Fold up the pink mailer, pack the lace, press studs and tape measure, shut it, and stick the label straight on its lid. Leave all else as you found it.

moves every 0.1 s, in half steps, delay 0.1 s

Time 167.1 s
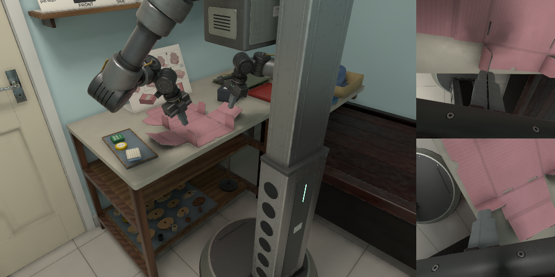C531 R520639544480597514448477582000e602596516 L469641511524595521572468562000e425575442

R534506488498486484500e503498473
R527506489498488487500e504498479
R518504492497492492500e502498486
R510502495498496496500e500498492
R504500498
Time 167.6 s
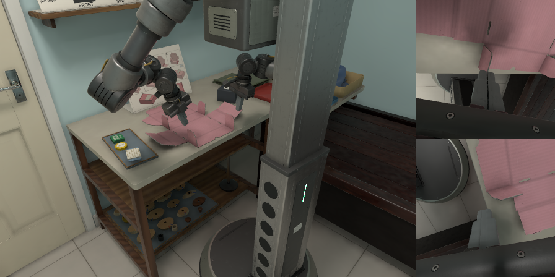C531 R528641541490599511436486576000e603596509 L469641511524595521572468562000e425575442

hold
hold
hold
L501500501
L502500510504500501500
L505500524509502503500
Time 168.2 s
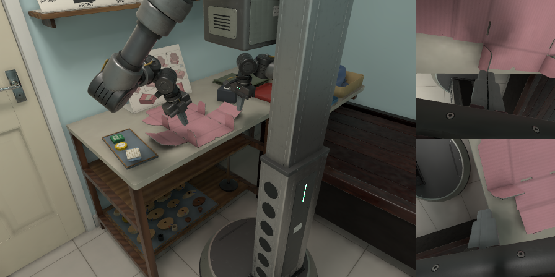C531 R529641541491599510436486575000e603595509 L470641512524595521572468562000e425575442

L511498541514502505500
L513498559520502508500
L515496572524502512500e520516511
L511492579527500515500
L505490585526498519500
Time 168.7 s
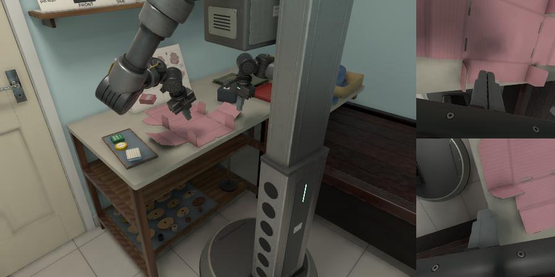C531 R529641541491599510436486575000e603595509 L473641526518591536575463555000e429578444

L500488582525496523500
L497488577522494526500e539524512
L489488564515492528500e546526510
L486490550507490528500e546526513
L484494534501488525500e544522514
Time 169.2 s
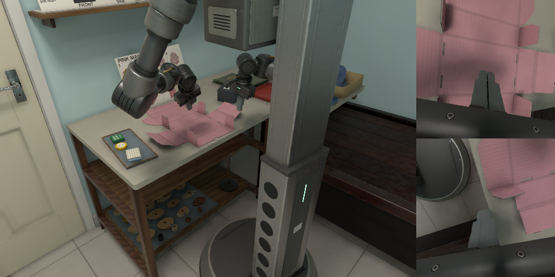C531 R529641541491599510436486575000e603595509 L471638546495585552580473553000e441585449

L486500517495488523500e543520513
L490502502488488519500e541518514
L494506489482490516500e537514516
L499508483481492512500e532510516
L506512479480492506500e529508513
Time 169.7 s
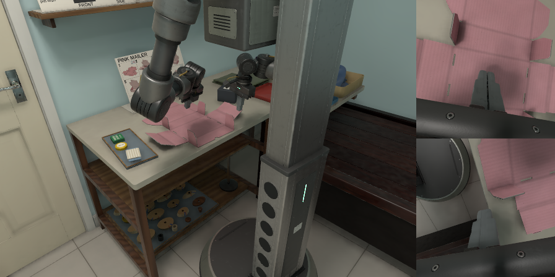C531 R529641541491599510436486575000e603595508 L469639547478588542578490561000e450590452

L509510478483494503500e526508513
L509508478486496500500
L511508483487498499500
L505504489
L503502494
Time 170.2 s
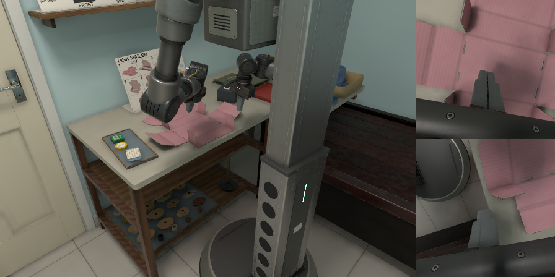C531 R529641541491599510436486575000e603595508 L471641542476593529576500565000e457592454

hold
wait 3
L500498500
hold
L500498500
hold
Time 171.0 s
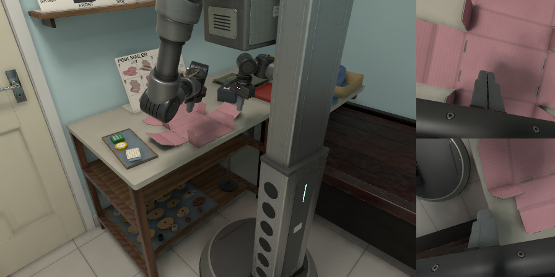C531 R529641541491599510436486575000e603595508 L471641542476593529576500565000e457592454

hold
R499522499 L503520508500500500523
R496546499 L505544515501500501540
R494564500 L509556520502500504540
R496566502 L509556520502500504540e527504515
R497560503 L509554520503500503540e533506515
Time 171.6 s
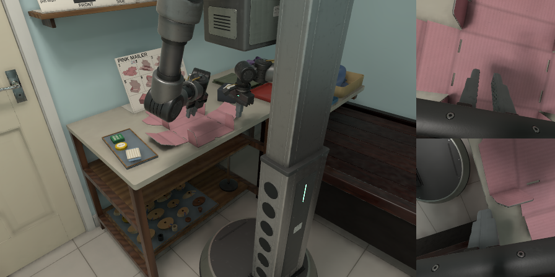C531 R528651541491599511436486575000e606596518 L473650545474592530576501565027e460592456

R497548503500500500500 L510552515504500501540e530504512
R500526500 L509548514503500503540e523502516
R500508500 L507546513501500501527
L505538510
R499502499 L503530503
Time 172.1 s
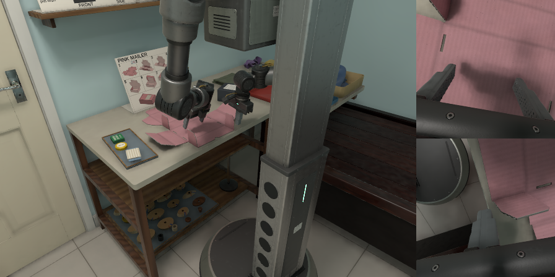C531 R528659542491599511436486575000e607594531 L475663549472591531576501565090e467593461

R500510500 L500520500
R499518504 L499516499
R497520506 L500512500
R497516506 L500512500
R496508507 L501510501
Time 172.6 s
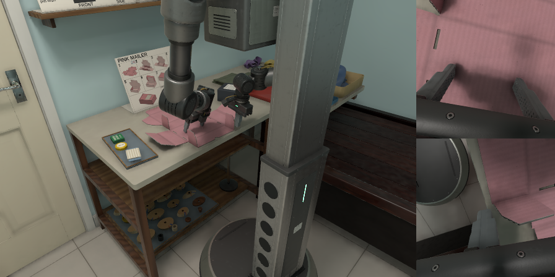C531 R527663542491599511436486575000e607594534 L475668549472591531576501565090e470593462

R495504509 L500512500
R490500510
R489500512 L500514500
R489492512
R493484510
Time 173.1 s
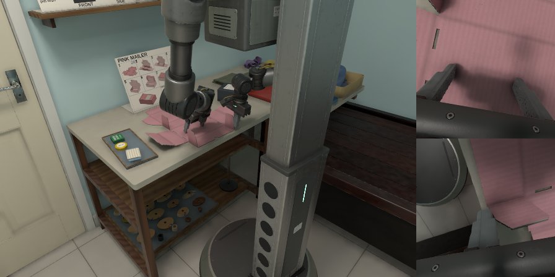C531 R525663545491599511436486575000e604594535 L475668549472591532576500565090e471593462

R489476512
R485472516
R478468523
R474466531
R467468535
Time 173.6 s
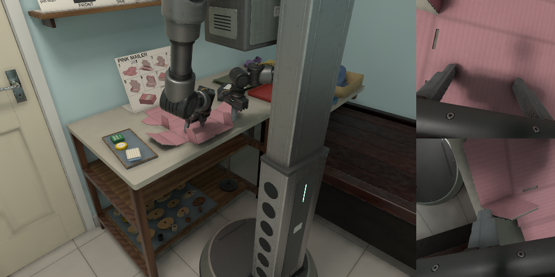C531 R523656548492599510436487575000e601596528 L475668550472590532575500566090e471593462

R462476538
R460486542
R460494545
R462506544
R464518538
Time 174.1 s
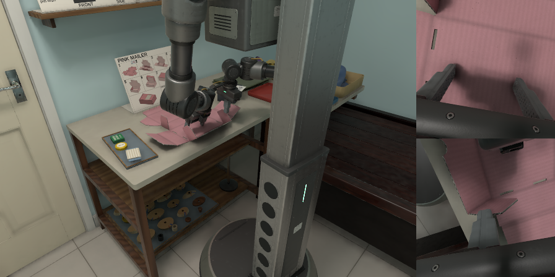C531 R514650557491599511436486575000e589597525 L475668550472590532575500566090e471593463

R470526532
R478532526
R489534517
R499526510
R498502514
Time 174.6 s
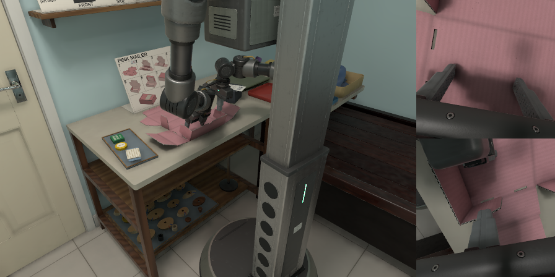C531 R506651564490599512436484575000e582596532 L475668550472590532575500566090e471593463

R487480529
R455470559
R430476580
R421486593
R421490596
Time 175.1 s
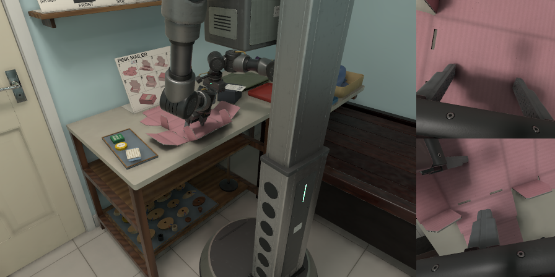C531 R497646577491599511436486575000e570593537 L475668550472590532575500566090e471593462

R422490597
R422496594
R433528577
R449562557
R476576532
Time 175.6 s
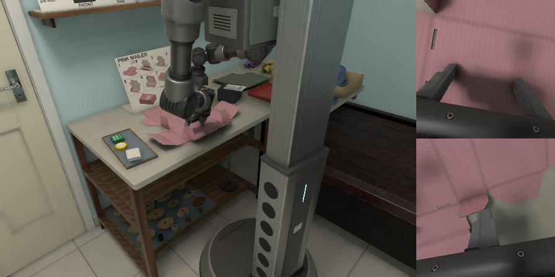C531 R478649599492599510436487575000e550577560 L475668550472591532575500566090e471593462

R495570511
R506552497
R512536490
R516526483
R522520477
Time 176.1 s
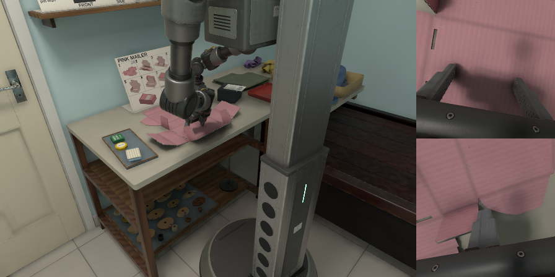C531 R476660602490599512436484575000e541569564 L475668550472591532576500565090e471593462

R522512477e532534481
R521504478e529530484
R519494477e533530485
R520486475
R523480472499498499500
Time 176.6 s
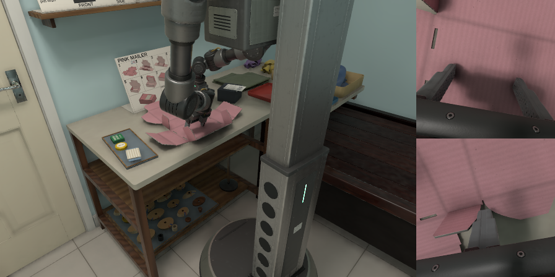C531 R479657599490599512436484575000e549577561 L475668549473591532576500564090e471593462

R527478468500498500500
R530482465504498504500
R533486465509500508500
R533492462512500511500
R533498459512500511500
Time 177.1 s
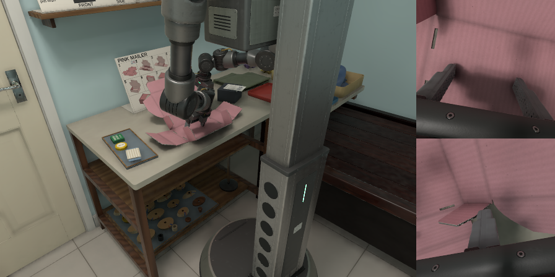C531 R486651591484597520437474574000e565586554 L475668549473591532576500564090e471593462

R531504458513500510500
R529508461513498510500
R526512461510498510500
R522514465509498508500
R517518470506500505500
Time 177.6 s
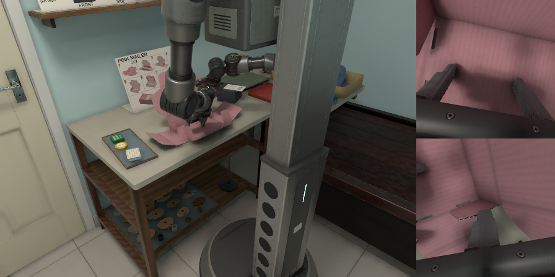C531 R492651583475592530440461570000e579589554 L475668549473591532576500564090e471593462

R515518475504500504500
R509518484
R503516491
hold
hold
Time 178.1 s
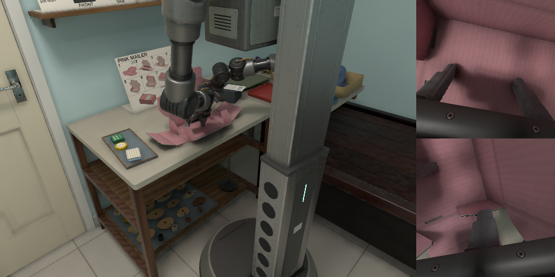C531 R494653579473590533441457568000e585589557 L475668549473591532576500564090e471593462

hold
L496480499500496500500
R501510499 L497448497499498501503
L498430490493520502503
L495434476484544502496
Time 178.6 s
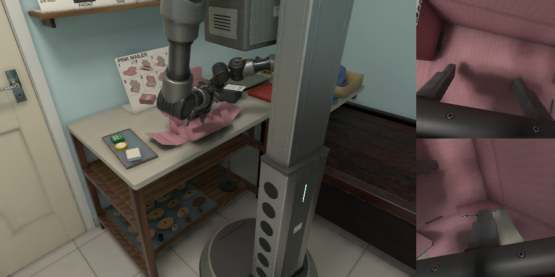C531 R494653579473590533441457569000e585589556 L475661549473591532577501564092e468593461

L493436466479560502500
L495438462479564502491
L495440459479566502500
L493444458480566503497
L492458456479566505500
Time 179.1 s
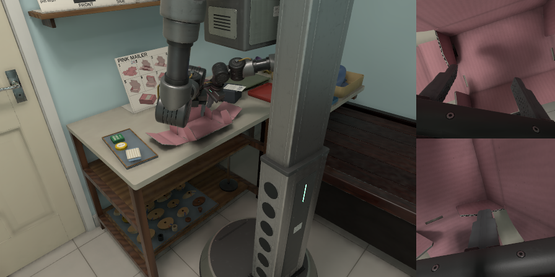C531 R494653579473590533441457569000e585589556 L474644539487596526599509514081e468595449

L493474452477566504500
L496492452477564504500
L499506452477566504496
L497516453477566504500
L499524455479562502500
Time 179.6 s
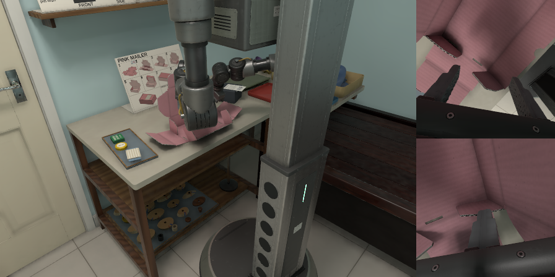C531 R494653579473590533441457569000e585589556 L473641527496599513589509455077e487597445

L497540459482554502500
L496552469487540502500
L494558483493522502500
L494556495497508500503
L496536499
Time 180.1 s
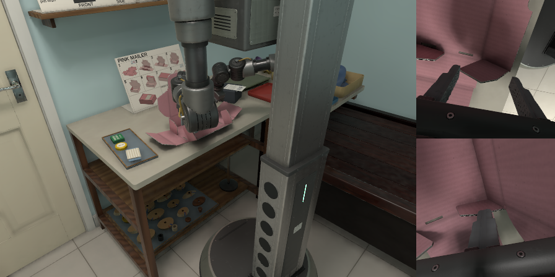C531 R494653579473590533441457569000e585589556 L473652519497600502566504425077e488597443

hold
L504510496499498499497
hold
hold
hold
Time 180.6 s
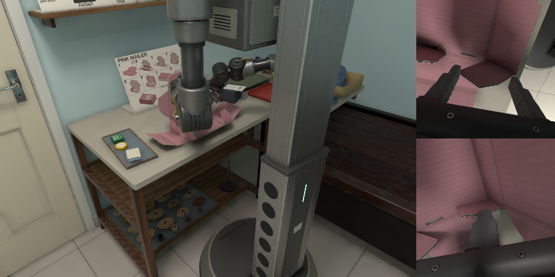C531 R494653579472590533441457569000e585589556 L472655519496600504566505425076e483597442

L503504500497500497500
hold
hold
hold
L499498510499496499500
L493492519499492499500
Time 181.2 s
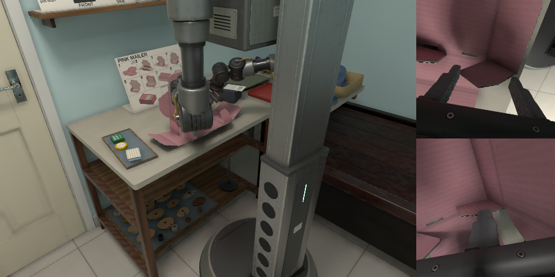C531 R494653579472590533441457569000e585589556 L472655519496600503567504425076e484597443

L485488527
L478488529
L477490530
L475492529
L475496529
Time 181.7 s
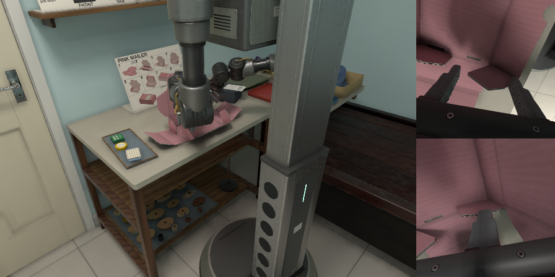C531 R493653579472590533441457569000e584589557 L468652525497600502569504428076e484597450

L478498529
L481502526
L482504522
L482506519499500499500
L484506517497500497500
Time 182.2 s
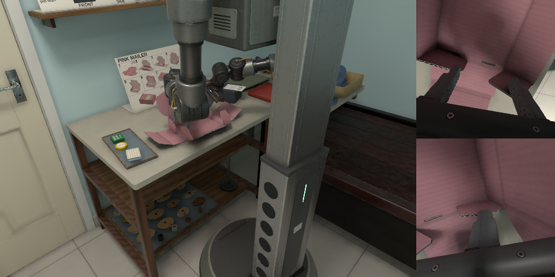C531 R493653579473590533441457569000e585589557 L463652532497600502569504428076e480595457

L490508513496500496500
L496510507
L500510503499500499500
L500508500
hold
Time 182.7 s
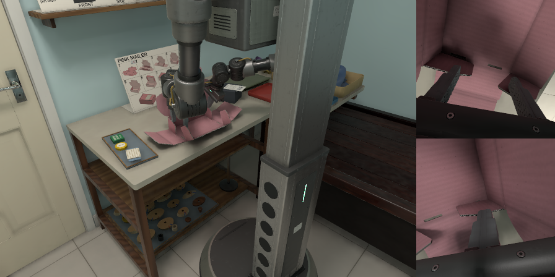C531 R493653579472590533441457569000e585589557 L461654534499600500569500428076e479594461

hold
hold
L500484500
L501462499
L511452483500504500500
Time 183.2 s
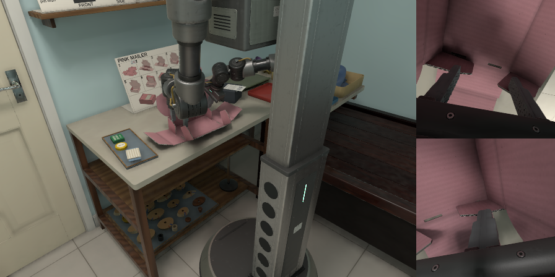C531 R493653579473590533441457569000e585589557 L460652534499600500569501428076e479595461

L520456464501506501500
L528474447503510503500
L532494440503512503500
L524518454
L513536477
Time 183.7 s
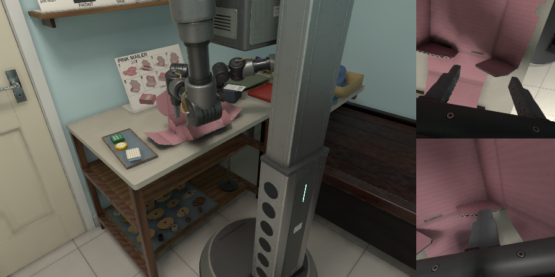C531 R493653579472590533441457569000e584589557 L467645523498600502563503423076e490596452

L504538493
L500532500
L499522501
L500514500
L500508500
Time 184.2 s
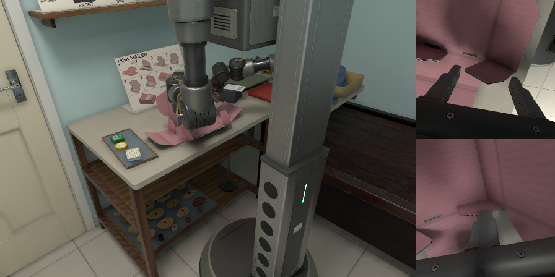C531 R493653579473590533441457569000e585589557 L468653521498600502563503423076e486597447

hold
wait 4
L500502503
hold
hold
hold
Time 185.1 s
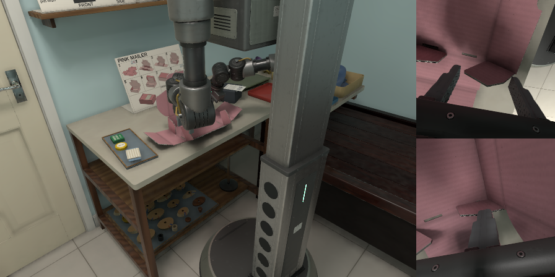C531 R493653579472590533441457569000e585589557 L468653521498600502563503423076e485597447

L496498504
L493496510
L489494514
L486492517
L482494522
L480496525
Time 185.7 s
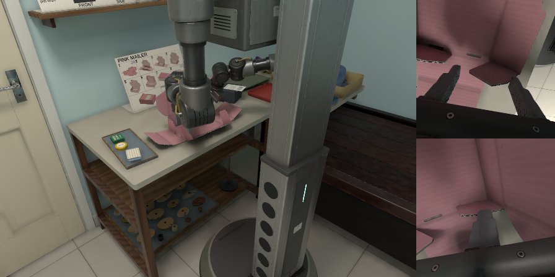C531 R493653579472590533441457569000e584589557 L466652524498600502563503423076e485596451

L477498528
L477500530
L478504532
L481508532
L483510530500500500500
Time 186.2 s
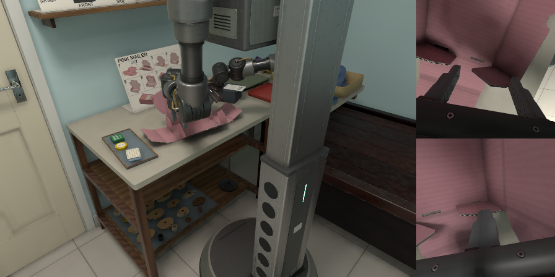C531 R494653579472590533441457569000e584589557 L461651531498600502563503423076e481595457

L485510525499500499500
L489510517497500497500
L493510513497500497500
L495508509
L497506506
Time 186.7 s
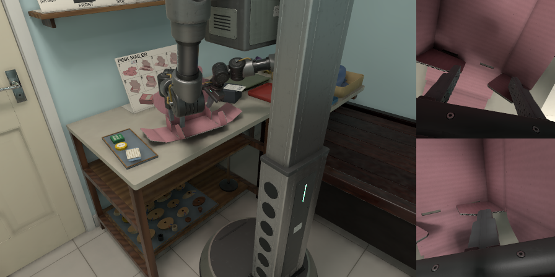C531 R493653579473590533441457569000e585589557 L457654537500600500563500423076e476593464

L499504501
hold
hold
hold
R504512496 L499482501
L500462497
